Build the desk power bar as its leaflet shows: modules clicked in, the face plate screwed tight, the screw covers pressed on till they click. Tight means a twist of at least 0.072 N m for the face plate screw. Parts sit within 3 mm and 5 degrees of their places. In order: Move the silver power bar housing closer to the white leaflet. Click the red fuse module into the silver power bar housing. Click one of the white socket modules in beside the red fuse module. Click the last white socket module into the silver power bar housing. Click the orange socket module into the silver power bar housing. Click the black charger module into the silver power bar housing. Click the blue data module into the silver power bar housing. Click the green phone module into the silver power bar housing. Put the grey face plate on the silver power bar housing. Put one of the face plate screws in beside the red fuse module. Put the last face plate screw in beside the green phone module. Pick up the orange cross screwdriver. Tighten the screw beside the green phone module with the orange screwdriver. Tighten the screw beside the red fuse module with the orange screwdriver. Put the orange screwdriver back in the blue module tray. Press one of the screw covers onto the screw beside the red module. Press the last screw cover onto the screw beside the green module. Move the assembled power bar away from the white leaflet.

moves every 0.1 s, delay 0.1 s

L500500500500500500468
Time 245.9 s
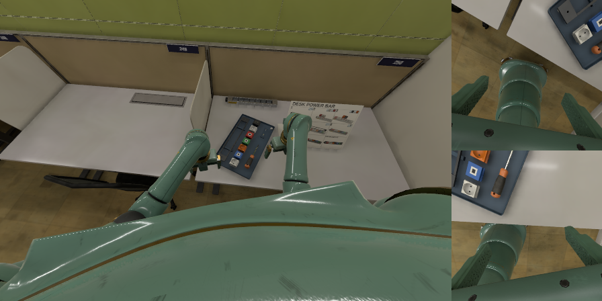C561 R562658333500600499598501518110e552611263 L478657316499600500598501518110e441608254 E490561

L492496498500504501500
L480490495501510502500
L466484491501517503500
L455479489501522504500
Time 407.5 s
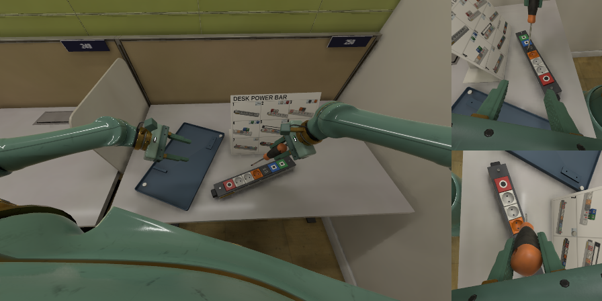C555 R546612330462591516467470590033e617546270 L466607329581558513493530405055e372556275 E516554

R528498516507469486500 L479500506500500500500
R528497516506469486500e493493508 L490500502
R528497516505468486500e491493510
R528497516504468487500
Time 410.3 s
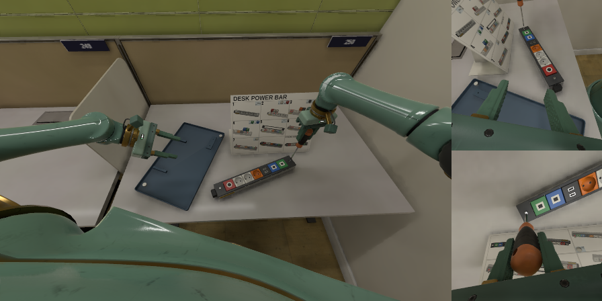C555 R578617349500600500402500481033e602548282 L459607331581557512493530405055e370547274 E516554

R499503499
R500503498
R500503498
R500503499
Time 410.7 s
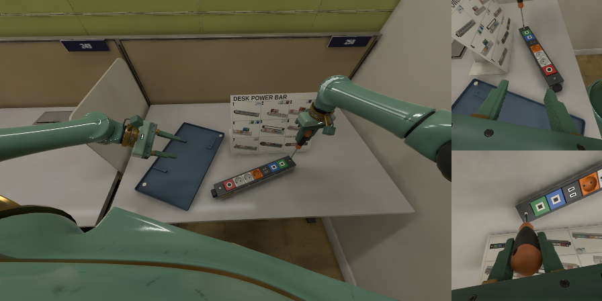C555 R578618349500600500402500481033e602549282 L459607331581557512493530405055e370547274 E516554

R500503499
R500503498e500498500
R500503498
R500504498
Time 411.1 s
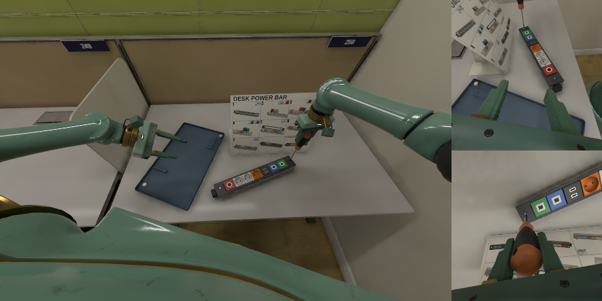C555 R578620349500600501402500481033e602549282 L459607331581557512493530405055e370548274 E516554

R500499500
hold
hold
hold
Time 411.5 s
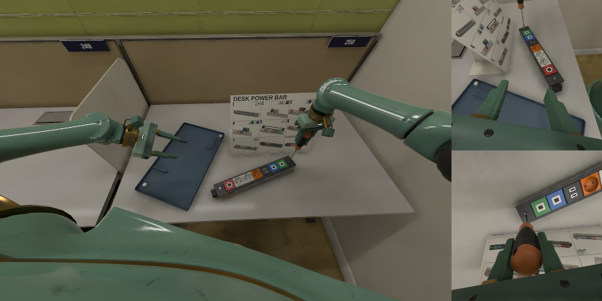C555 R578620349500600500402500481033e602549282 L459607331581557512493530405055e370548274 E516554

hold
hold
R499501499500524500500
R499502500500548500500
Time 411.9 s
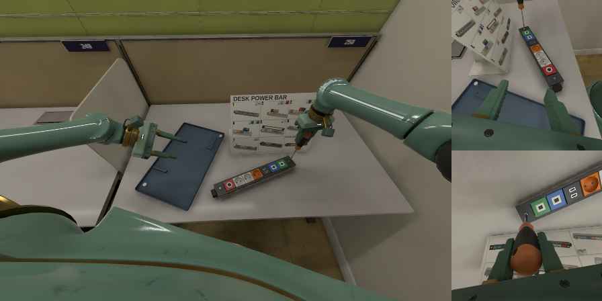C555 R578620349500600500401500485033e602549282 L459607331581557512493530405055e370548274 E516554

R500502499500556501500
R500502499500557501500
R500502499500558501500e500492501
R501502498500558502500
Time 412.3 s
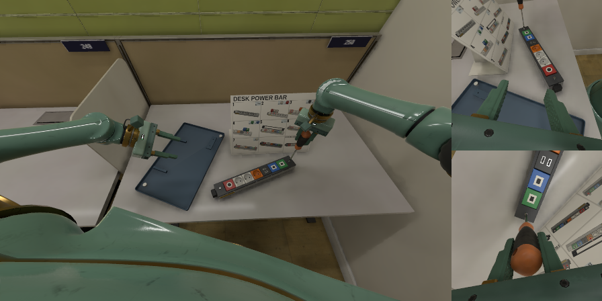C555 R578620349501600501423500564033e602547283 L459607331581557512493530405055e370548274 E516554

R501502498500557502500
R499501498500557501500e498492503
R499501498500557501500
R498501498500557501500
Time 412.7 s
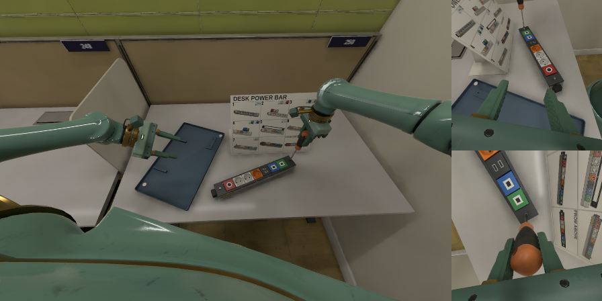C555 R578620349501600501499499600033e602543283 L459607331581557512493530405055e370548274 E516554

R500501498500557502500e498490503
R499501498500557502500
R498501498500557501500
R498501500499557501500
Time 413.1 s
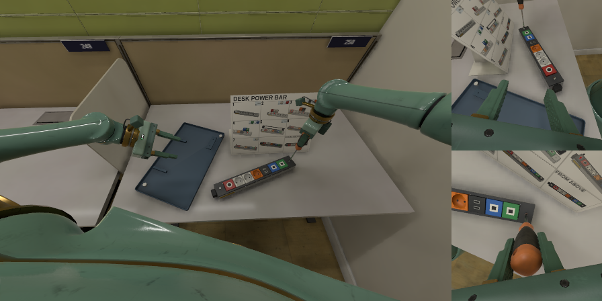C555 R578620348501600501576499565033e601539284 L459607331581557512493530405055e370548274 E516554

R499501500499557502500
R498501499500557501500e495491503
R498501498501557501500e499494501
R498501500500557501500
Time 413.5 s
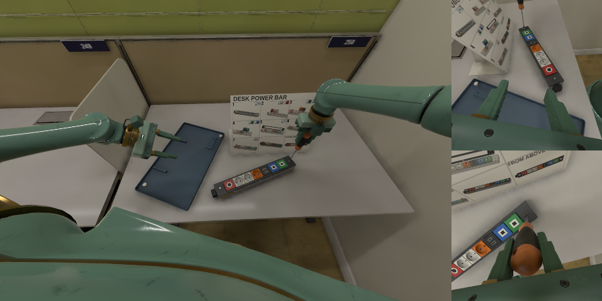C555 R578620348501600500599499485033e599536285 L459607331581557512493530405055e370548274 E516554

R499501500500557502500e500501500
R498501500500557501500
R498501499501557501500e501501500
R499501501500556501500e501504499
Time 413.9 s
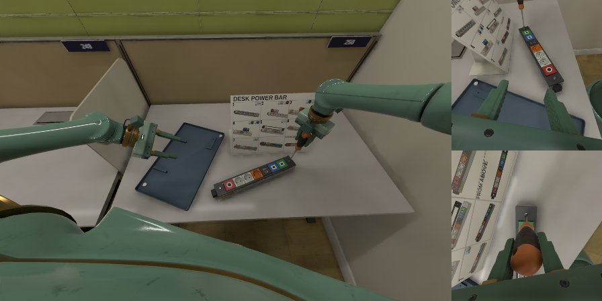C555 R577620348501600500553500415033e598534286 L459607331581557512493530405055e370548274 E516554

R499501501500553501500
R499501501500546501500
R500501500500527501500
hold
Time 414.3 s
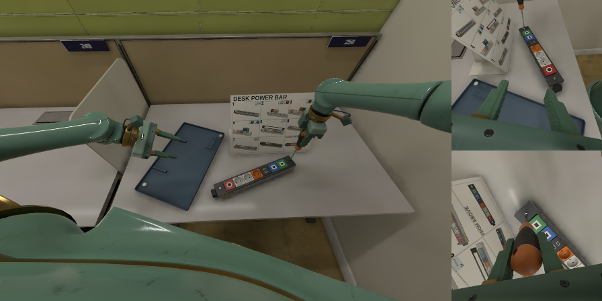C555 R577620349500600500483500401033e597534286 L459607331581557512493530405055e370547274 E516554

hold
hold
R499496499
R499492499500496500500
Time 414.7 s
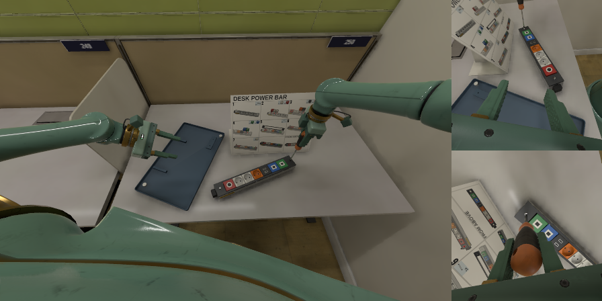C555 R577620348500600500480500402033e597533286 L459607331581557512493530405055e370547274 E516554

R499492498500476500500
R500496499500458500500
R500499499500468500500
R501500499500488500500
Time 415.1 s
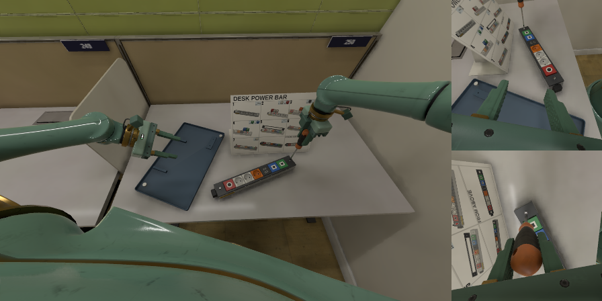C555 R577618348500600500519500402033e599534285 L459607331581557512493530405055e370547274 E516554

hold
hold
R500499500500478500500
R501499500500456500500
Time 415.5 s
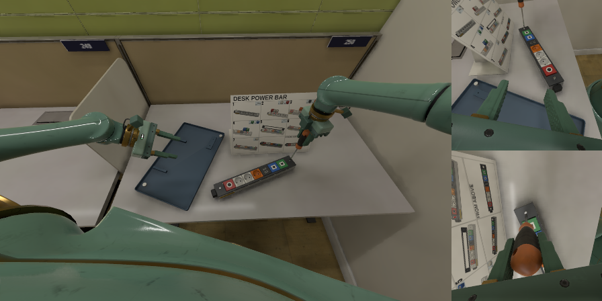C555 R577618348500600500528500404033e600534285 L459607331581557512493530405055e370547274 E516554

R501500499500449500500
R501500498500449500500
R502499499500448500500
R500499500500448499500e501507499
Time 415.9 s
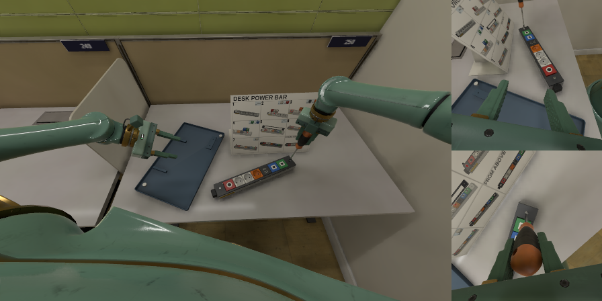C555 R578618348500600500587501450033e602539283 L459607331581557512493530405055e370547274 E516554

R500500500500448499500
R501499500500448500500
R502500499500447500500
R500500501500447499500e500506498
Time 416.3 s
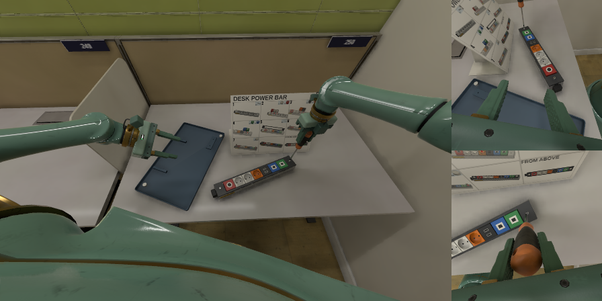C555 R578618348499600500596500527033e603543282 L459607331581557512493530405055e370547274 E516554

R500500500500448499500
R499499501500451499500
R501499500500470500500
R501499500500490500500
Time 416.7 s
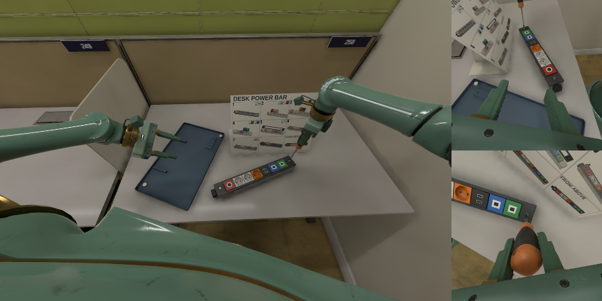C555 R578618348500600500554500584033e603546282 L459607331581557512493530405055e370548274 E516554

hold
R499500500500500500500
hold
R500499500500496500500
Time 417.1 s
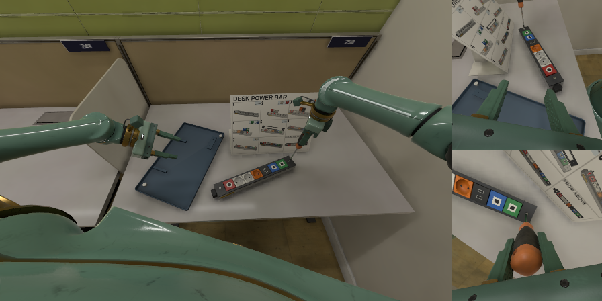C555 R578618348500600500551500586033e603546282 L459607331581557512493530405055e370548274 E516554

R500499500500478500500
R500499500500458500500
R501500500500450500500e500504500
R501499501500448500500
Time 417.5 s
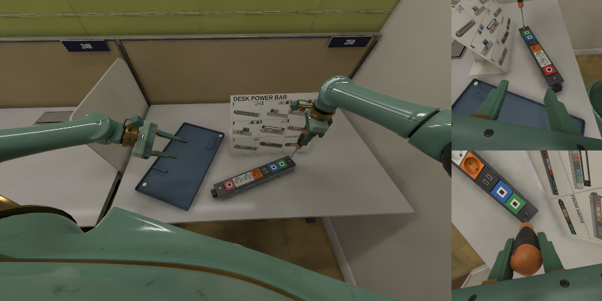C555 R578618348500600500511500599033e603548282 L459607331581557512493530405055e370548274 E516554

R498499501500448499500
R498499501500448499500
R499499500500448500500
R500499500500448500500
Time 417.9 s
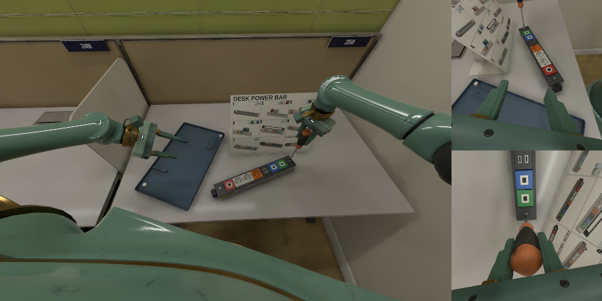C555 R578618349500600500437500578033e602550282 L459607331581557512493530405055e370547274 E516554

R500500499500448500500e500504499
R499500500500448500500
R499500500500448500500
R499500499500451500500
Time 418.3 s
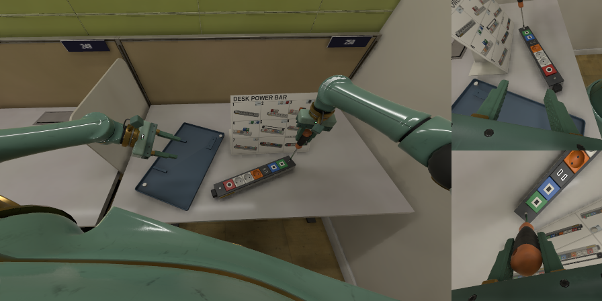C555 R578618349500600500401500510033e602553281 L459607331581557512493530405055e370548274 E516554

R499499499500470500500
R500499499500490500500
R500499500500498500500
hold
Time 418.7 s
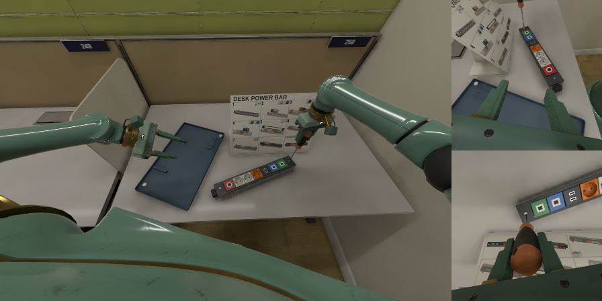C555 R577618349500600500404500474033e601555281 L459607331581557512493530405055e370548274 E516554

hold
R500504500500524500500
R501508498501548500500e501497501
R501506498501556500500e503494500
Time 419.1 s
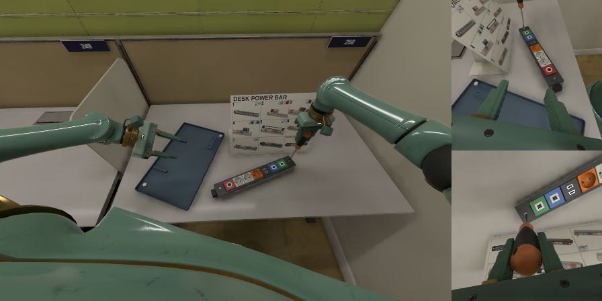C555 R578620349500600500400500498033e601555281 L459607331581557512493530405055e370548274 E516554

R502502500500556501500
R501501499500557501500
R499501499500558500500
R501501499500557501500
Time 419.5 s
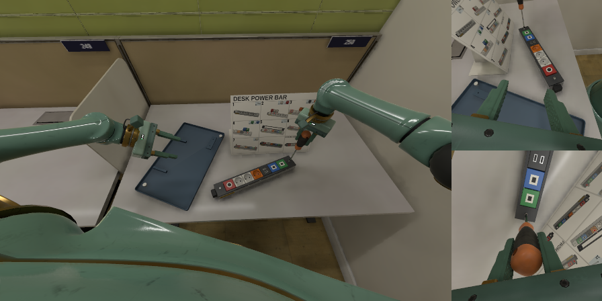C555 R578620349501600501433500574033e602552281 L459607331581557512493530405055e370548274 E516554

R500501499500557501500
R500501499500558501500e501492501
R500501498500557501500
R500501499500557501500
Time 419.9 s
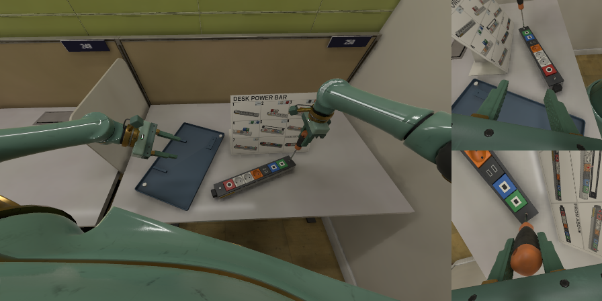C555 R579620349501600500513500599033e602549282 L459607331581557512493530405055e370547274 E516554

R499501498500557501500
R499501499500557501500
R498501497501557501500e501491501
R498501497501556501500
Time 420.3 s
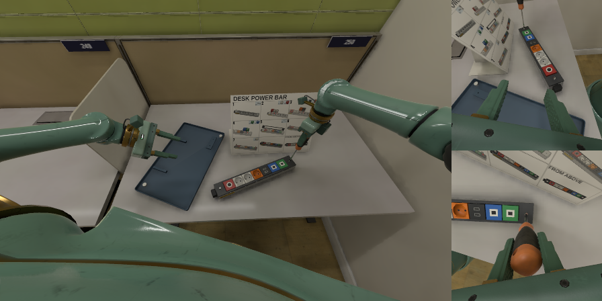C555 R579620348500600500584500554033e602547282 L459607331581557512493530405055e370547275 E516554

R498501499500556501500
R498501501499557501500
R498501500500557501500e496491504
R498501499501558501500
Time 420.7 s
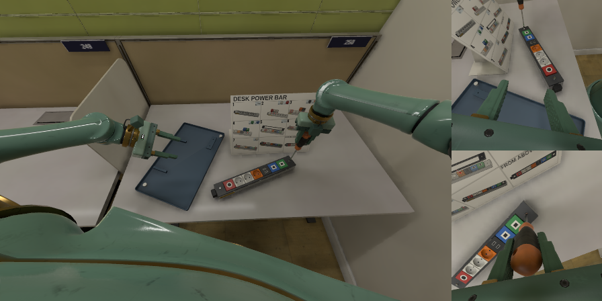C555 R578620348501600500596499472033e602543283 L459607331581557512493530405055e370548274 E516554

R499501499501558501500
R499501501500557501500
R499501501500556501500e495491504
R499501501500553501500
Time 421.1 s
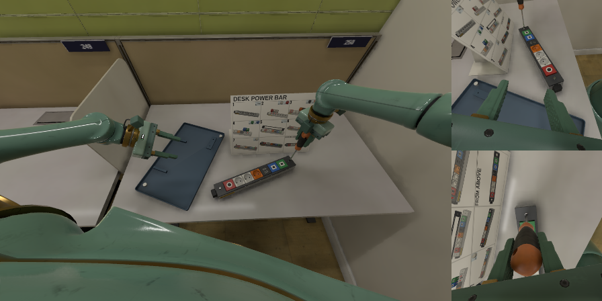C555 R578621348500600500541500409033e600540284 L459607331581557512493530405055e370548274 E516554

R498501500501547500500
R499501500500529500500
R500501500500510501500
hold
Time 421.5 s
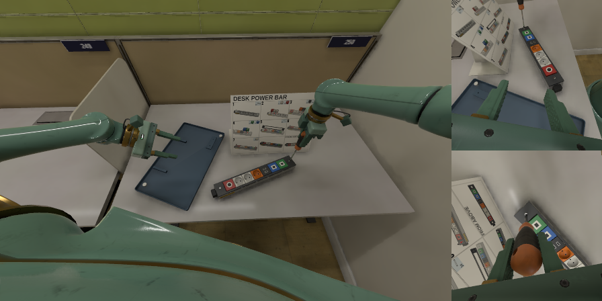C555 R577620349500600500486500401033e599536285 L459607331581557512493530405055e370547274 E516554

hold
R500497499
R499494499500496500500
R499494499500476500500
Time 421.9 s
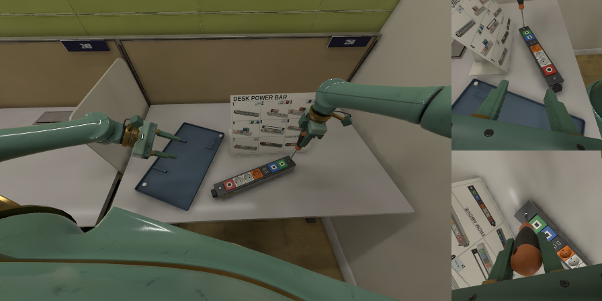C555 R577620348500600500486500401033e599536285 L459607331581557512493530405055e370547274 E516554

R500497499500454500500
R501499498500444500500e504506498
R502500499500443500500
R500500499500444499500
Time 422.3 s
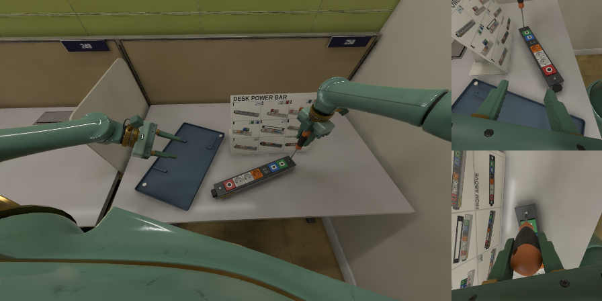C555 R577619348500600501551501414033e601537284 L459607331581557512493530405055e370548274 E516554

R500500498500444499500
R502499499500443500500
R502499501499443500500
R501499500500443499500e501507499
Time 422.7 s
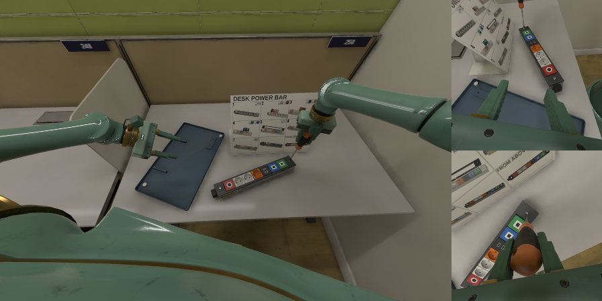C555 R578619348499600500598501482033e603542283 L459607331581557512493530405055e370548274 E516554

R500499501500443499500
R502500500500443500500
R501500500500443500500
R501500501500443500500e500506499
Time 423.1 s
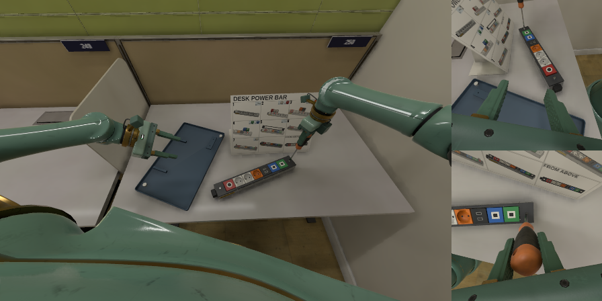C555 R579619348500600500577500563033e603546282 L459607331581557512493530405055e370548274 E516554

R499499501500443499500
R498499501500443499500
R500499501500443500500
R500499501500443500500
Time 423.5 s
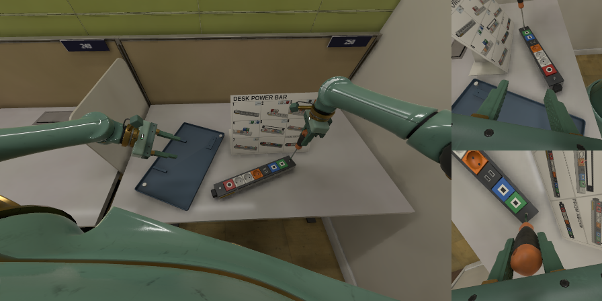C555 R578618349500600500502500600033e603549282 L459607331581557512493530405055e370547274 E516554

R500500501500443500500e499505498
R498500501500443499500
R499499500500443500500
R499499500500443500500
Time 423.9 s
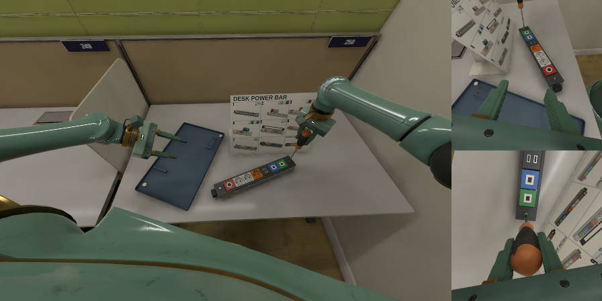C555 R578619349500600500425500566033e602552282 L459607331581557512493530405055e370548274 E516554

R500500500500443500500
R499500499500443500500e500503499
R499499499500446500500
R499499499500467500500
